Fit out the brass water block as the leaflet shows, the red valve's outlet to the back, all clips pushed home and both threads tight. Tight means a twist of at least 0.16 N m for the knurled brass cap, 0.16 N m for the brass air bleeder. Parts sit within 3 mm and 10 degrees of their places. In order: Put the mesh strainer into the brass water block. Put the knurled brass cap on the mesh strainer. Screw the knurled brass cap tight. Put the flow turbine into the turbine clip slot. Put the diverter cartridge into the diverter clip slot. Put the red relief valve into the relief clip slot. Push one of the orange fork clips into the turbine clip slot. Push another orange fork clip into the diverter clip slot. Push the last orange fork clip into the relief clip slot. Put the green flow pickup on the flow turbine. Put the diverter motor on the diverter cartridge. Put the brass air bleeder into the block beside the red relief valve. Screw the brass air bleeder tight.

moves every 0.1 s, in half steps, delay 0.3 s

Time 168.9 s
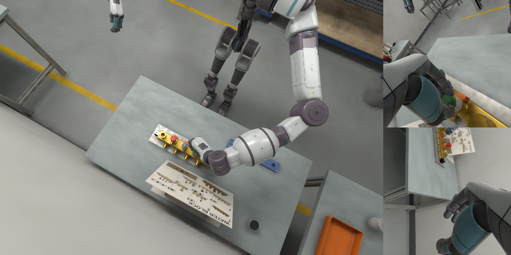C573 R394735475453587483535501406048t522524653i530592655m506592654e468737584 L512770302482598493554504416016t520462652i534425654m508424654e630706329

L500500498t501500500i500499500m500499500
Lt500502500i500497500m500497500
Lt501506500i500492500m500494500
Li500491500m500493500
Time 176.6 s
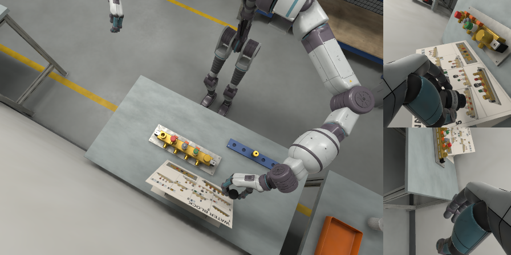C573 R394735474453587483535501406048t522524653i530592655m506592654e468737584 L551746250476582448591502460037t521470653i533412655m509413654e670694338

L426502582502526500500e468512490
L428502582502528500500e465512488
L428504580502528500500e463514488
L428506580500526500500e459516488
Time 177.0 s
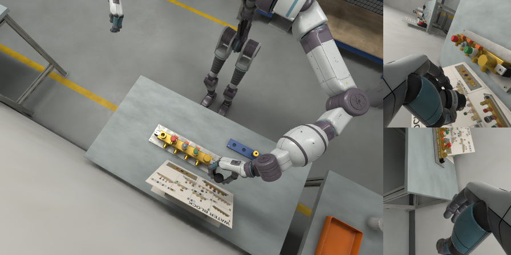C573 R394735474453587483535500406048t522524653i530592655m506592654e468737584 L535746268466582454582502443037t521470653i533412655m509413654e666696336

L428508582500526500500e455516488
L428510582502528500500t502469490e451516487
L428518580502528500500e445520487
L428520576500526500500e442522491
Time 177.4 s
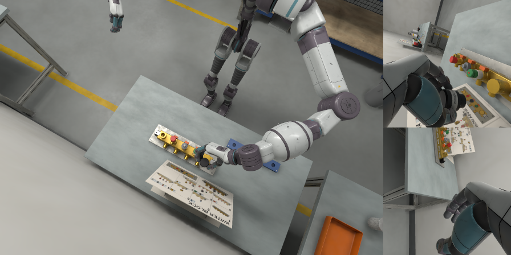C573 R394735474453587483535501406048t522524653i530592655m506592654e468737584 L519747285458582461569501427037t521470653i533412655m509413654e658699334

L436530571500522500500e446524493
L447536559500520500500e452524497
L468544538502512500500e468526500
L483534517502506502500e484520503
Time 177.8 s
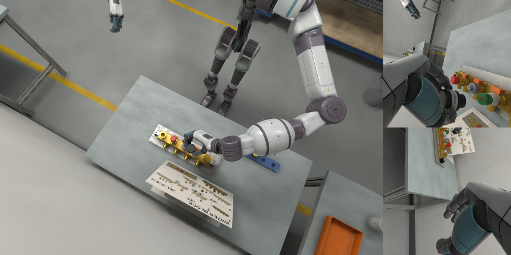C573 R394734474453587483535501406048t522524653i530592655m506592654e468737584 L503751303451582471553501415037t521470653i533412655m509413654e647703331

L498524504
hold
L502500500
L500500502
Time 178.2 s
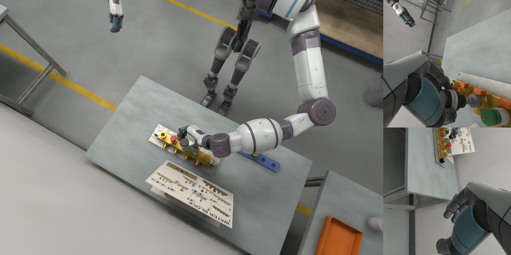C573 R394735474453587483535501406048t522524653i530592655m506592654e468737584 L496759310449582475546502411037t521470653i533412655m509413654e639708331

hold
hold
hold
L500498500
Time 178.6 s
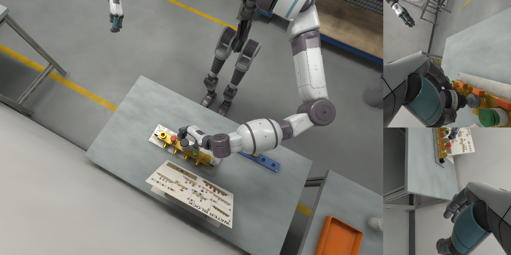C573 R394735474453587483535500406048t522524653i530592655m506592654e468737584 L497759310448582475546502411037t521470653i533412655m509413654e639708331

hold
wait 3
L500504500500500498500
L500508500500500496500
L500510500502500496500
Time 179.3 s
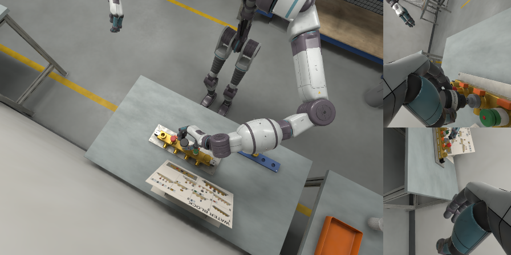C573 R394735474453587483535500406048t522524653i530592655m506592654e468737584 L496759310448582475546502411037t521470653i533412655m509413654e639708331

L500510498
L502510498
L502510500
L500510500
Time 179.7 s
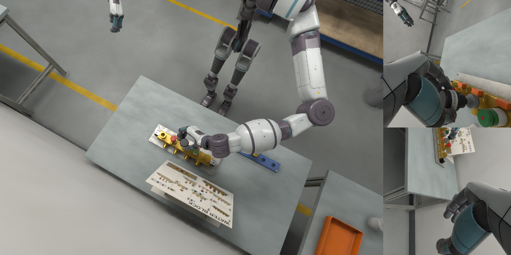C573 R394735474453587483535500406048t522524653i530592655m506592654e468737584 L496760310450583476546502411037t521470653i533412655m509413654e638708331

L500510500
L500510500
L500510500
L500510500
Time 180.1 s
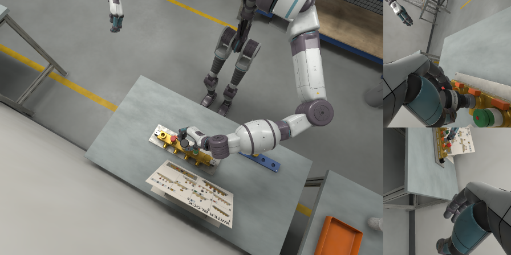C573 R394735474453587483535500406048t522524653i530592655m506592654e468737584 L497763310450583476546502411037t521470653i533412655m509413654e638709332

L500510500
L500510500
L500512500
L500516500
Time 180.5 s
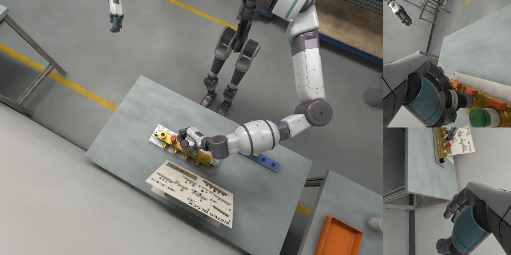C573 R394735474453587483535500406048t522524653i530592655m506592654e468737584 L497765310450583476546502411037t521470653i533412655m509413654e638711332

L500520500
L500524500500500498500
L500528498t505468490
hold
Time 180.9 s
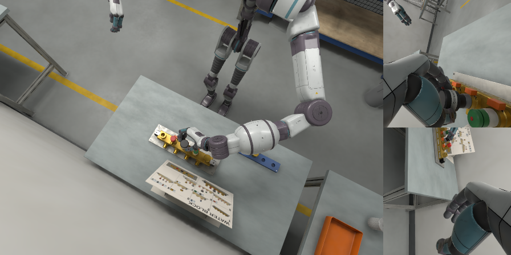C573 R394735475453587483535500406048t522524653i530592655m506592654e468737584 L497766310450583476546502411037t520470652i533412655m508413654e638711332

hold
hold
hold
L498518498t505475494i499513497m500512497
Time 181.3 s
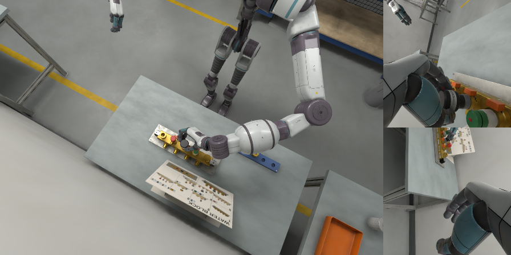C573 R394735475453587483535500406048t522524653i530592655m506592654e468737584 L497766310450583476547503412037t518470652i533412654m508413654e638712332

L498510498t502491498i500504499m500504499e498492496
L500506500t500501500i500499500m500500501
L500502500m500499500
Li500499500
Lt501500500i500499500m500499499
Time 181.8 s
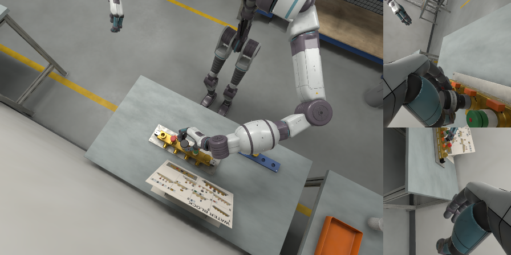C573 R394735475453587483535501406048t522524653i530592655m506592654e468737584 L497766310450583476547503412039t518471652i533412654m508412654e638711332

Lt500502500i500497500m500497500
Lt501506500i500494500m500494500
Lt503507500m501494500
L500502500t503504500i500498500m501497500
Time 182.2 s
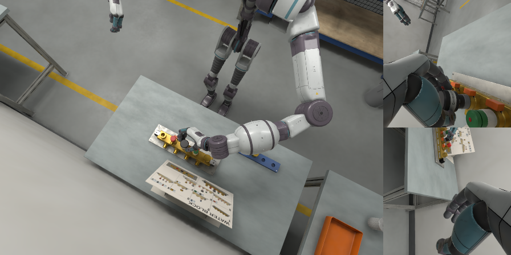C573 R394734474453587483535500406048t522524653i530592655m506592654e468737584 L497766310450584476546502411042t518473652i533410654m508410654e638711332

L500504500m501500500
Lt501500501
hold
hold
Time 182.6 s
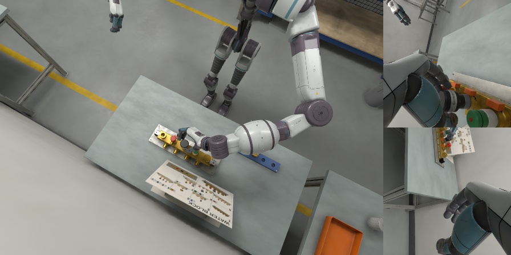C573 R394734474453587483535500406048t522524653i530592655m506592654e468737584 L497766310450584476546502411054t521479652i533405655m509405654e638710332

L500480502i501499500m500499500
L502458502
L510448499
L524456497
L554462497500496498500e550472503
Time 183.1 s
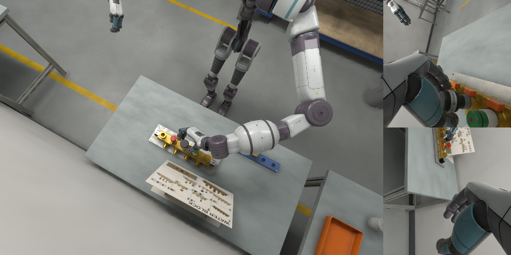C573 R394735474453587483535500406048t522524653i530592655m506592654e468737584 L497765310451584476546502411053t521479653i533405655m509405654e638710332

L581466492500494498500e576468510
L601474489502494498500e591472519
L609486492502494498500e595478525
L611490492502492498500e597478529
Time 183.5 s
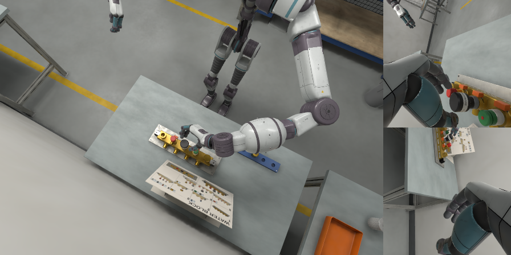C573 R394735474453587483535500406048t522524653i530592655m506592654e468737584 L502755310451584475547501412054t521479653i534404655m509404654e644705331

L611492490502492496500e594476533
L611496490502494496500e590474537
L609498490500494498500e586472543
L611500490502494498500e584470546
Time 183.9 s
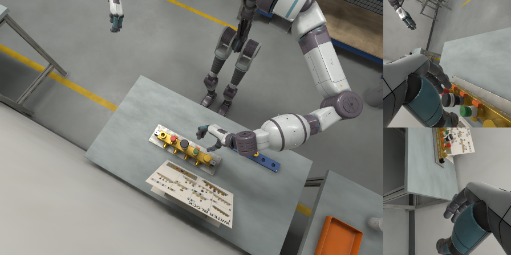C573 R394735474453587483535500406048t522524653i530592655m506592654e468737584 L525750308454584473552501415054t521479653i534404655m509404654e665699337

L611504490502494496500
L611510490502492496500
L609514490502492496500
L607520490500494496500
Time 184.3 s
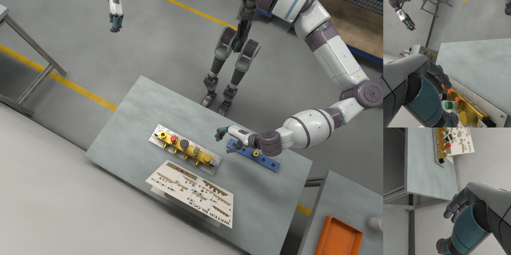C573 R394734474453587483535500406048t522524653i530592655m506592654e468737584 L549749306456585471557501418054t521479653i534404655m509404654e684693346

L605530490500494498500
L601542491502492498500
L593556491502494496500
L575572492500496498500
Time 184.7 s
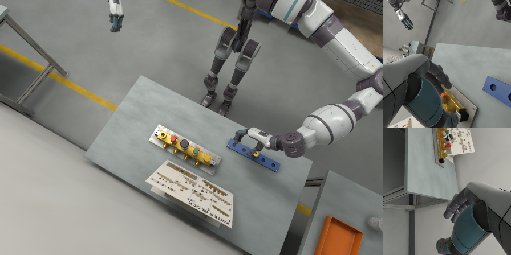C573 R394735474453587483535500406048t522524653i530592655m506592654e468737584 L573752304460586469561500421054t521479653i534404655m509404654e699687357

L554582495500496498500
L530574498
L512552499
L502528500
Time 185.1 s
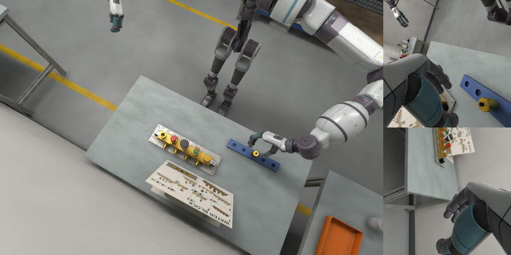C573 R394734474453587483535500406048t522524653i530592655m506592654e468737584 L592764302462587468564500424054t521479653i534404655m509404654e708682365

hold
hold
hold
hold
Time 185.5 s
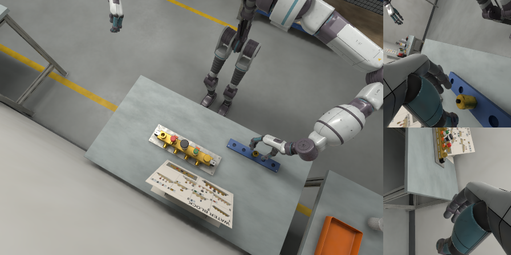C573 R394735474453587483535500406048t522524653i530592655m506592654e468737584 L597776302463587468565500424054t521479653i534404655m509404654e708684365

hold
L500500498
L500498498
hold
hold
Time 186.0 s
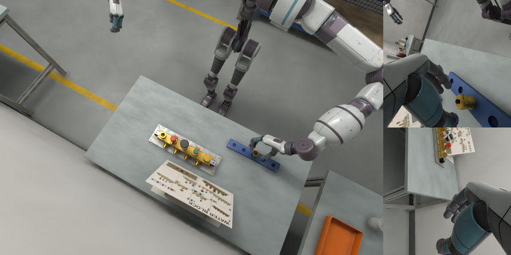C573 R394735474453587483535500406048t522524653i530592655m506592654e468737584 L597776302463587468565500424054t521479653i534404655m509404654e708684365

hold
L498504500506500492500t500496500i500503500m500503501
L496510498513500485500t500495500i500505500m500504501
L494514496519500479500m500505500e470518470
L494514494521498477500t500496499i499502500m500502499
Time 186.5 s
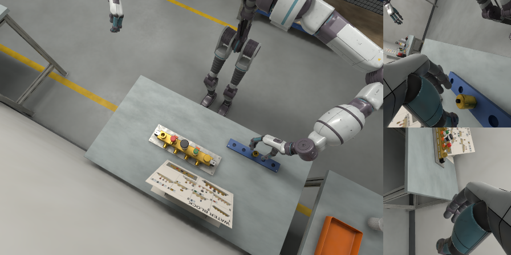C573 R394735474453587483535500406048t522524653i530592655m506592654e468737584 L597776302463587468565500424054t521479653i534404655m509404654e707684365

L492516494521498475500t501490498i499504499m500504498
L494520496521500473500t500501500i500501500m500501500
L496522496521500475500t500503501m500500501
L494520496519500477500
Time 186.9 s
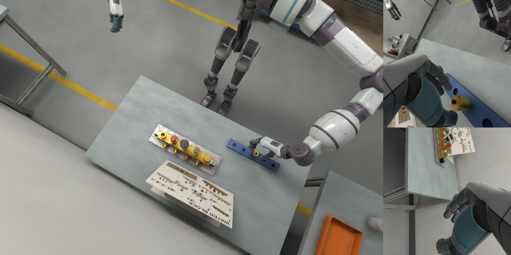C573 R394735474453587483535501406048t522524653i530592655m506592654e468737584 L596778301475595479565500424044t521474653i534409655m509409654e702688359

L496518496517500479500
L496514498513500483500
L498508498
hold
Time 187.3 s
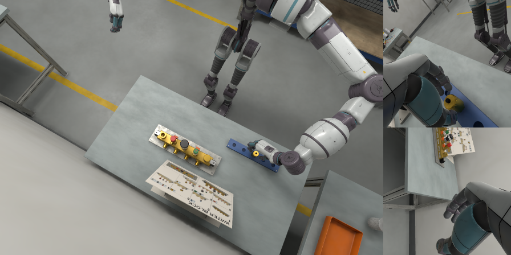C573 R394735474453587483535501406048t522524653i530592655m506592654e468737584 L596783301493600494565500424043t522474653i534410654m509410655e692694351

hold
hold
Lt500497500i500501500m500502500
L500502500t500494500i500505500m500506500
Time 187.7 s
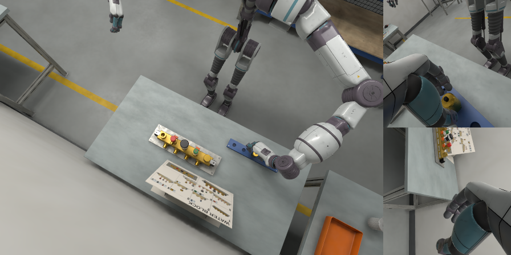C573 R394735474453587483535501406048t522524653i530592655m506592654e468737584 L596785301500600500565500424044t522474654i534410654m509410655e687697348

L500502500502500500500t500491500i500508500m500509500
Lt500489500i500510500m500510500
Lt500495500i500505500m500506500
Lt500500499i499500500m500501500
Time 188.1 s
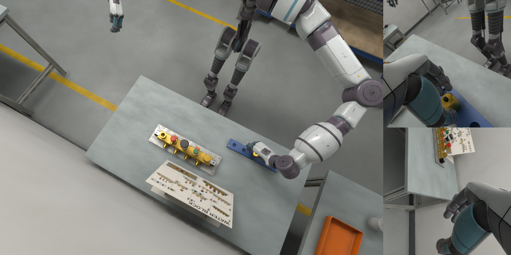C573 R394735474453587483535500406048t522524653i530592655m506592654e468737584 L596785301500600500565500424039t522472654i534412655m509412655e687697349

Lt501489497i499504499m500505498
Lt502478493i499509497m499509495
Lt503471491i499513496m499513494
Lt502473491i498513496
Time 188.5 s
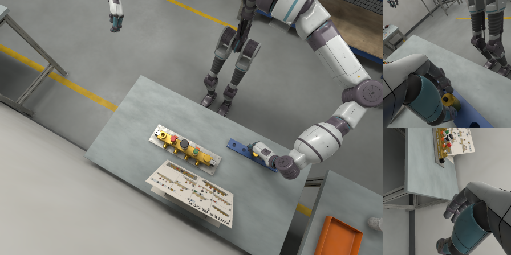C573 R394735474453587483535500406048t522524653i530592655m506592654e468737584 L596785301500600501565500424028t522467654i534418655m509419655e687697348

L500494500i498513496m500513495
L500476502
L500452502
L496424502500498500500
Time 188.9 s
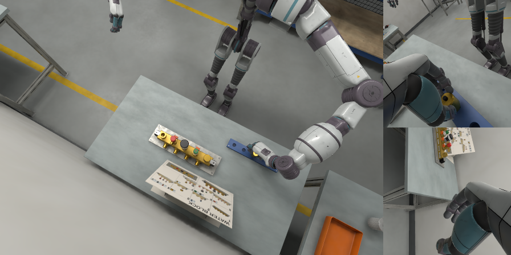C573 R394735474453587483535500406048t522524653i530592655m506592654e468737584 L596785301500600501565500424024t522464653i534419654m509420654e687697348

L490406501500496500500
L478398503500494500500e508468500
L464402508500490500500e500472496
L445412511500484500500e492482492
